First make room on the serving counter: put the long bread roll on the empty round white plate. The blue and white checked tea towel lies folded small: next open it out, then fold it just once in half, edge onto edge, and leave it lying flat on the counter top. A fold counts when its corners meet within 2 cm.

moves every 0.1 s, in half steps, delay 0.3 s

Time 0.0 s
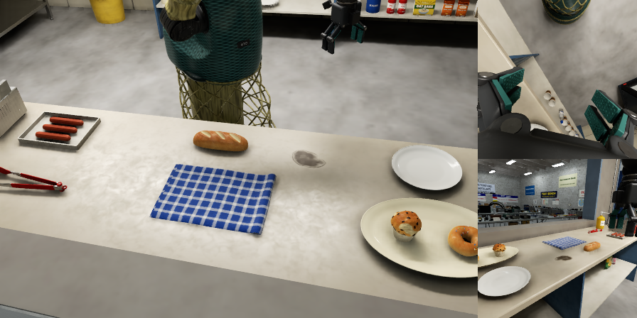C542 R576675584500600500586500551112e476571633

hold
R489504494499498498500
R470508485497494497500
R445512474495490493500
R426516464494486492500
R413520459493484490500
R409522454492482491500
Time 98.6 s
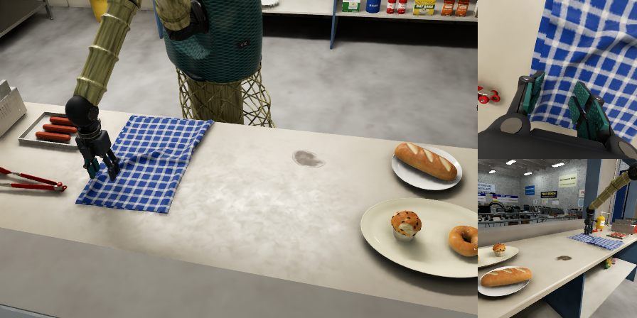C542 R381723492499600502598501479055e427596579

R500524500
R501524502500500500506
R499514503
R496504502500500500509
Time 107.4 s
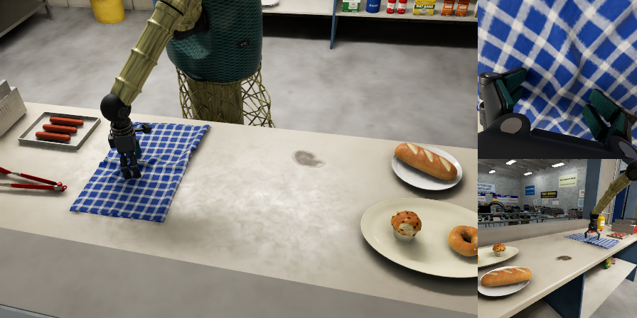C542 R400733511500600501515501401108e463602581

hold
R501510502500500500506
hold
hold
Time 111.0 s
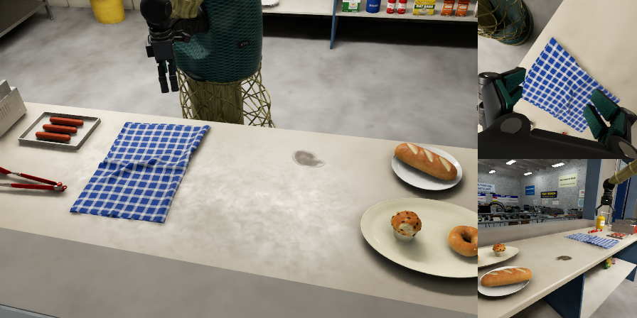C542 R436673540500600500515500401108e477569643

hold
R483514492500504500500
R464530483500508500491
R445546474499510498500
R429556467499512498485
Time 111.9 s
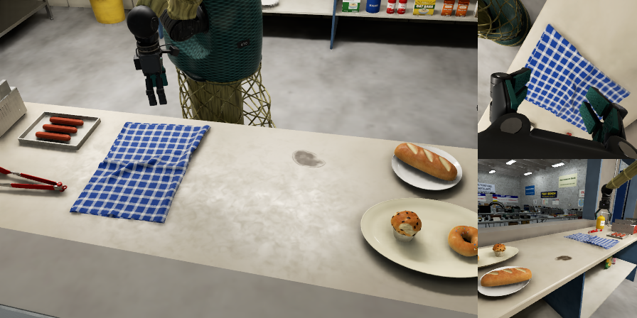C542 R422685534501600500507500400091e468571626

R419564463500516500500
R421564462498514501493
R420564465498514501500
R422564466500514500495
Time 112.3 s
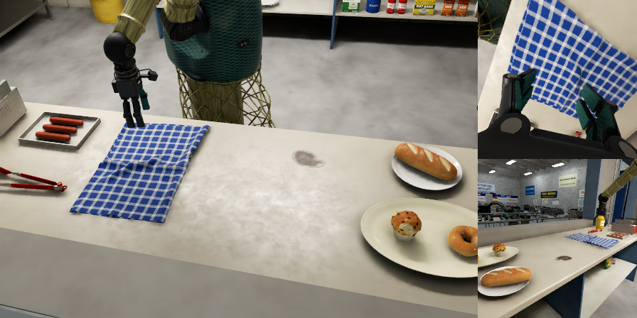C542 R402701524502600501494501400076e456576608

R430568469500514500500
R443570474498512501500
R470564485
R492552497
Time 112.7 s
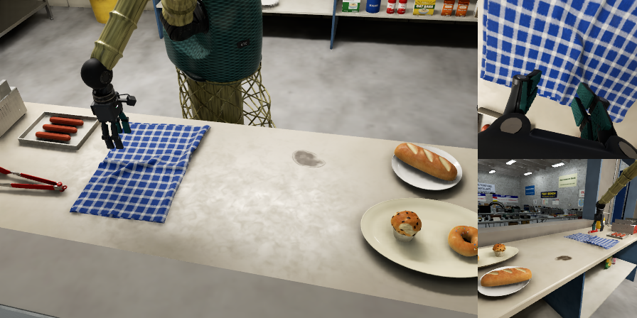C542 R387713518502600501484502401064e443585592

R503540501e498520479
R503530501498500501507
R502518504
R501508508500500500508
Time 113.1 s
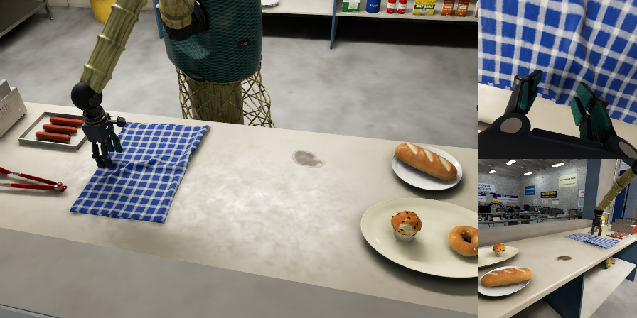C542 R381727515502600501480501402064e438591584

R502506510
R503506507500500500507
R504506509
R503504507
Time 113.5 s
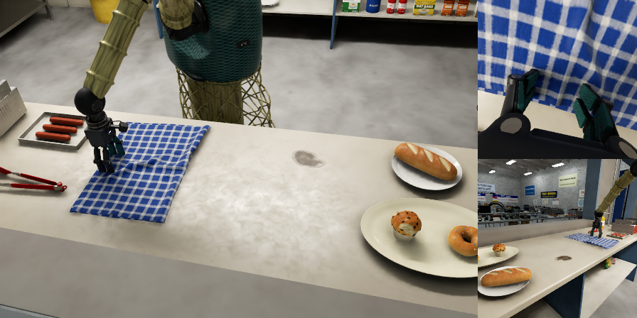C542 R382730516502600500480501402078e438592584

R503504507
R502504504
hold
hold
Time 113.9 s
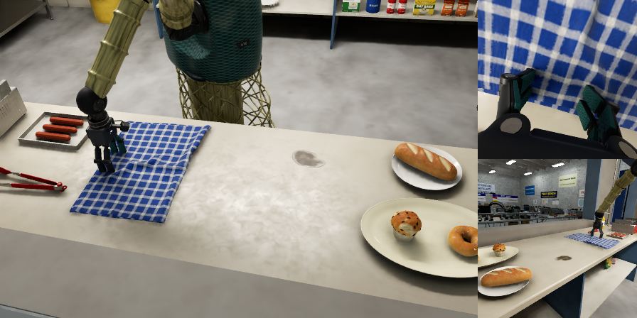C542 R382731517501600500480500402085e438591584

R501486502
R505468502502500499497
R529458496502494499500
R556460489500488500496
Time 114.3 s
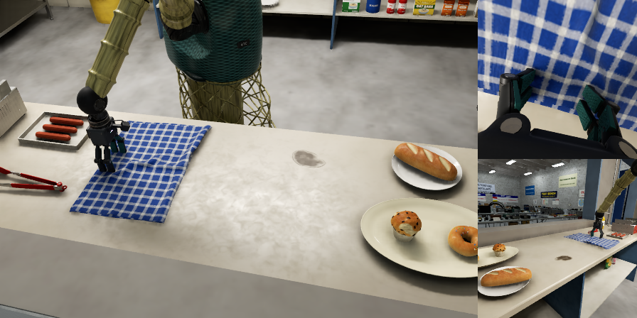C542 R382731517501600500480500402085e439591585

R576476485500484500500
R585490481500482500500
R587502480500482500500
R578508484500484500500
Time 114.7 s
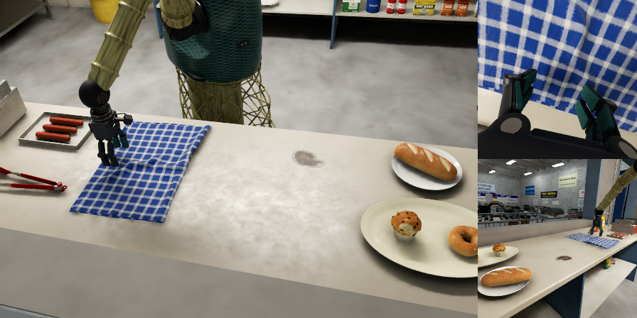C542 R390723516502600501486501401080e446588590

R549522492499490498500
R518534497499496498497
R502536499
R500528500500500500507
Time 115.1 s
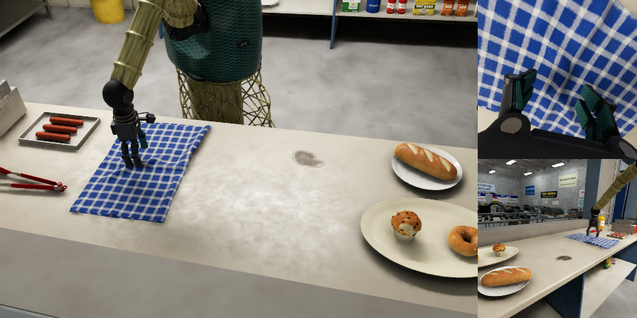C542 R408724512501600501499501400080e453589590

R500514504
R501506508500500500513
R499506507
R499504507500500500505
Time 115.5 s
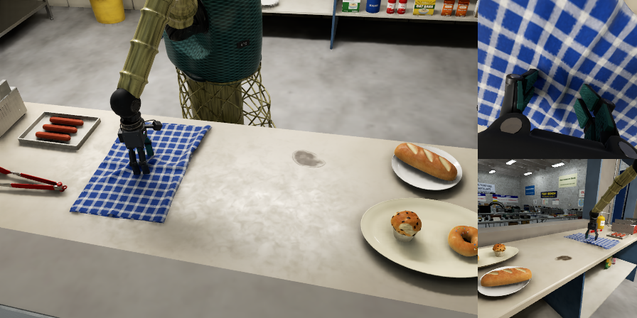C542 R408730512501600501500501400081e452591588

R499504509
R501504506
hold
R502502504
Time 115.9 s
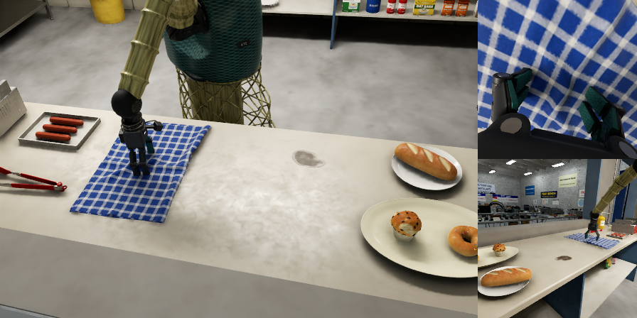C542 R408732513501600500500500400096e452591588

R501492502
R501478502
R501466502
R501462502
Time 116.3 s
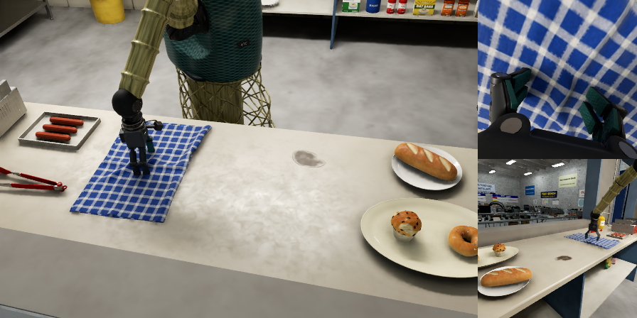C542 R409732514501600500500500400096e452590588

R500476500
R500492500
hold
hold
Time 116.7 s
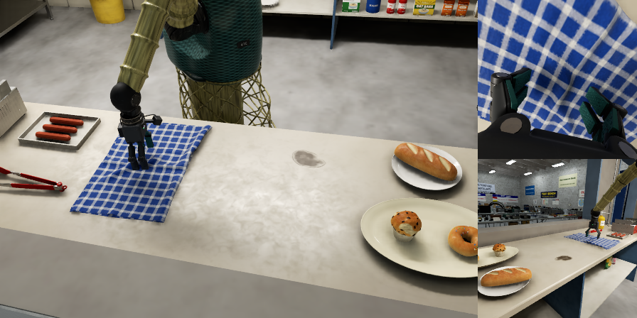C542 R408725514501600501500501400096e453588592

R503476501
R502454504
R501432517500502500500
R502420534500504500505
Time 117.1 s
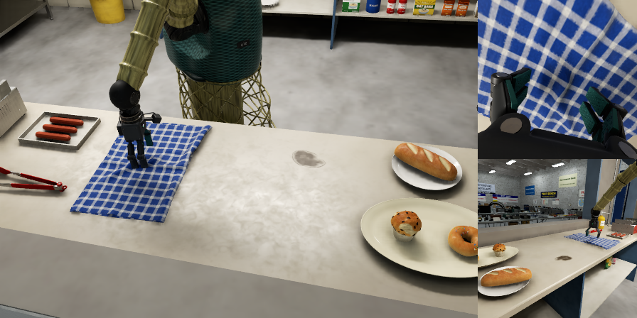C542 R408724514501600501500501400096e454587593

R505420557500506500500
R507426573500508500506e534458579
R508432579501508502500
R507434582501508502503
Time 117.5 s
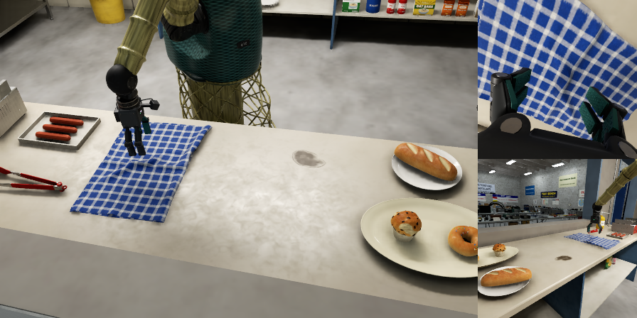C542 R409707521502600500497500400101e457579605

R507436582501510502500
R507436582502510499500
R507438577502508499500
R505444572501508502504
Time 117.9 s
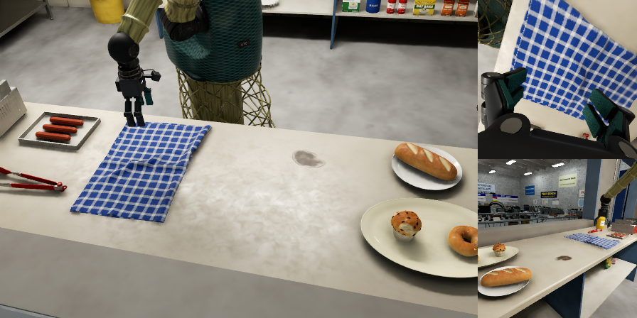C542 R410694537501600499491499400107e465570625

R504456555
R505470537503504501500
R502486519
hold
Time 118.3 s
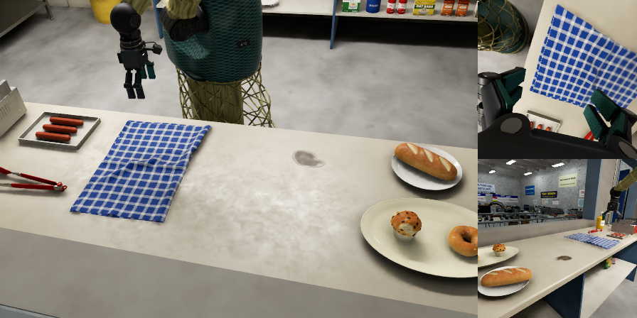C542 R411681553500600499485499401111e471566642

hold
hold
hold
R489516505500500500491
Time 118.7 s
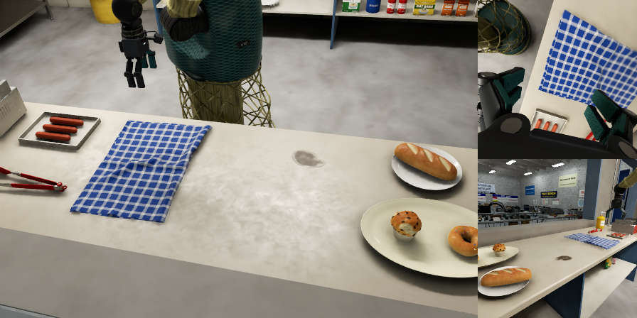C542 R412679556500600500484500401111e473566645

R477532512498502501474
R464550518
R456564523498504501478
R450572526498506501500
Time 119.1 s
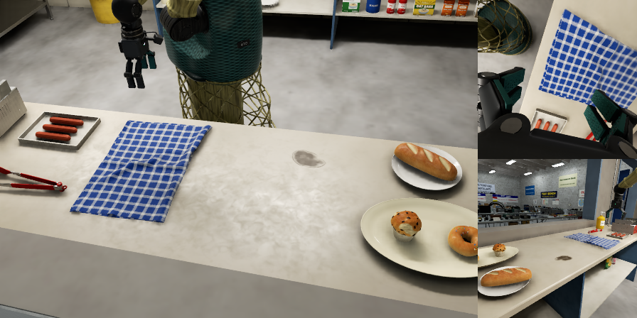C542 R409682558500600500483500401088e471566643

R446576527499504503475
R445576530499504503500
R445574530499504503475
R447574529499504503500
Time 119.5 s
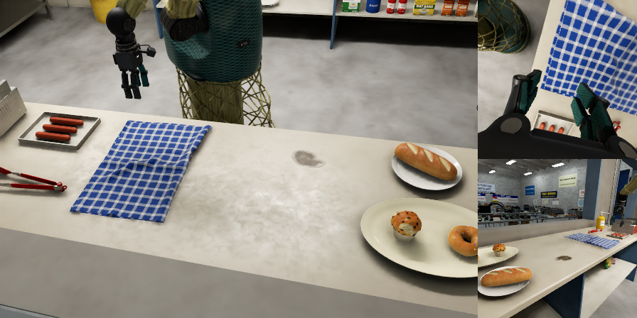C542 R400695562500600499480499402063e461565635

R449576528497506503485
R459572522
R472564516498502501500
R486550508
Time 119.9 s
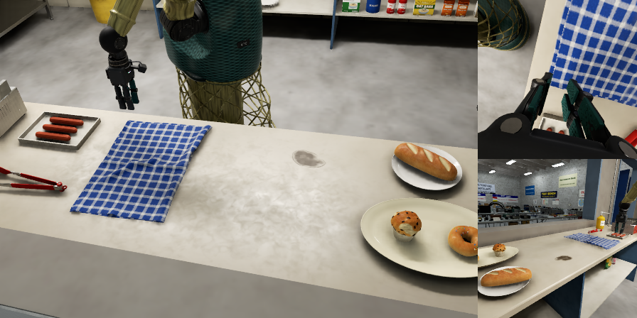C542 R387715569498600497476497403022e446566624

R494538502
R500528500
R503522501
R503514501
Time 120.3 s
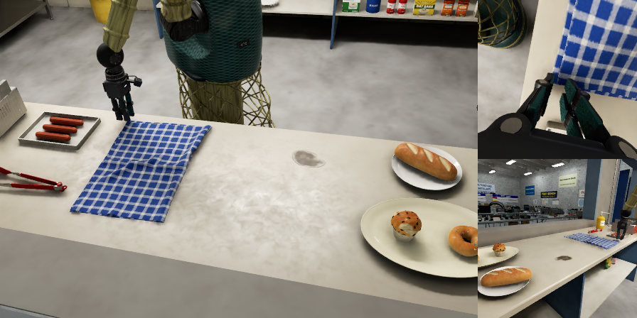C542 R383726571498600497476496403022e434568616

hold
hold
hold
hold
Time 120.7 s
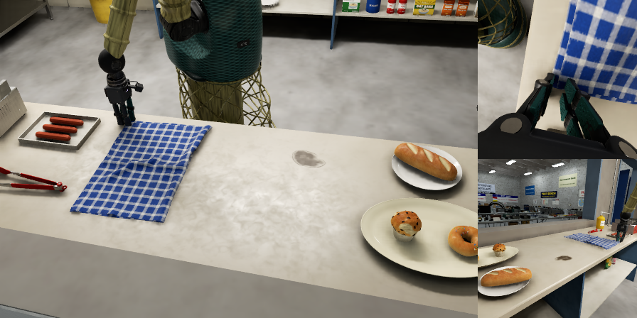C542 R383729571498600497476496403022e432569615

hold
R501506502501500502493
R502506504501500502490
R502506506
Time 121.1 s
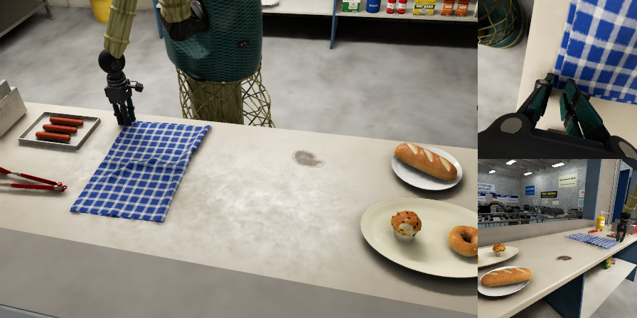C542 R383729571498600497476496403022e431569615

hold
R500506504
hold
hold
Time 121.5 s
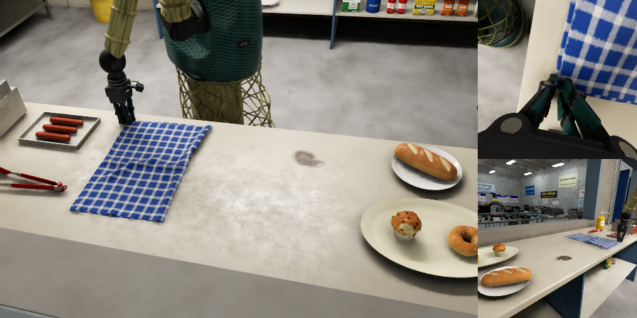C542 R383729572498600497476496403012e432569615

hold
R501498502
R501488502500500500504
R500476500
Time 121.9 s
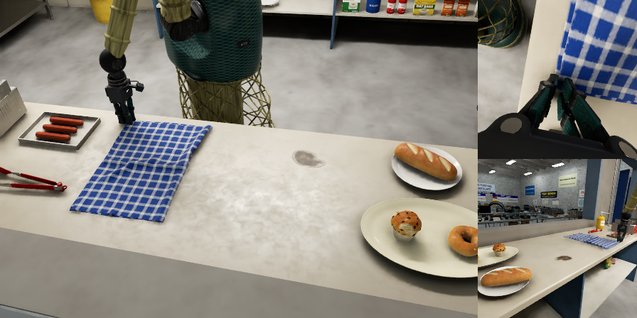C542 R383729572498600497476496403012e432569615

R500464500
R503456501
R503452501
R507442497
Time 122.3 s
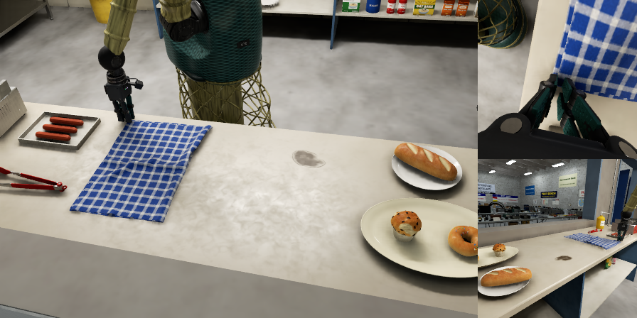C542 R383725572498600496476496403012e435567619

R518430490503500501524
R533426481503498501500
R546430476502496499534
R553432471501494497500
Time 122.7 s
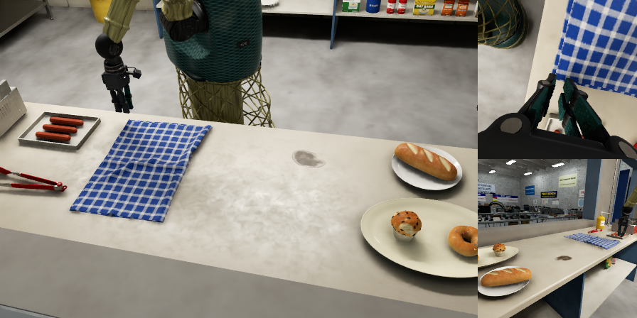C542 R385712571498600497476496403028e447565627

R556432469503494497531
R560432468503494497500
R559434466501494497529
R556438469501496497500
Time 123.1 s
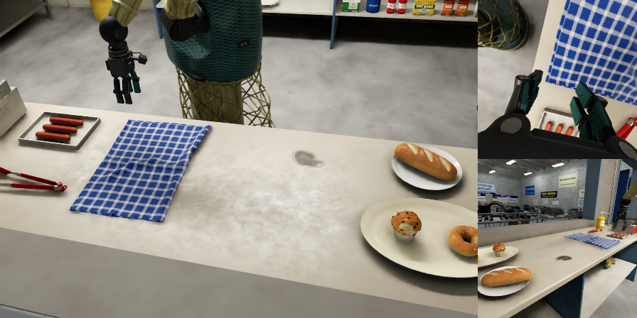C542 R397694564499600499480498402083e461565636

R551444472501496497516
R539458479
R526472484502498499500
R512486493
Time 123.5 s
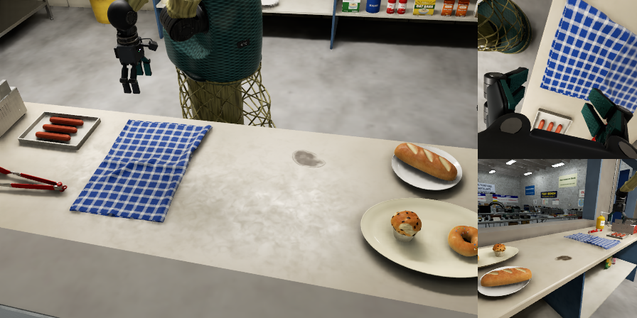C542 R408682558500600500483499401110e471566643

hold
hold
hold
hold
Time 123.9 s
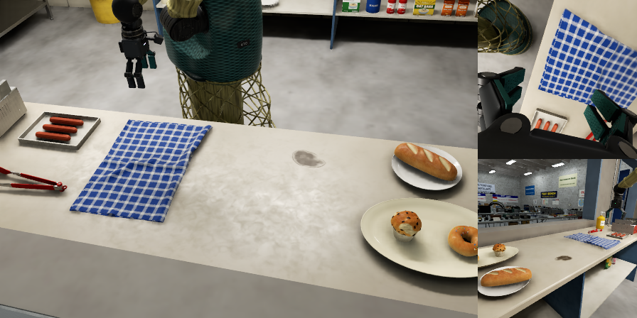C542 R412679556500600501484500401110e473567644

hold
hold
hold
hold
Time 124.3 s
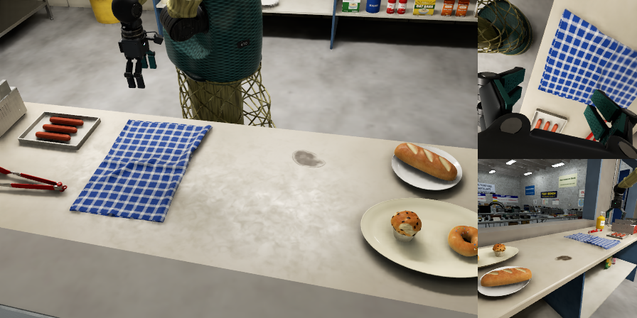C542 R412679556500600500484500401110e473567644

hold
hold
hold
hold
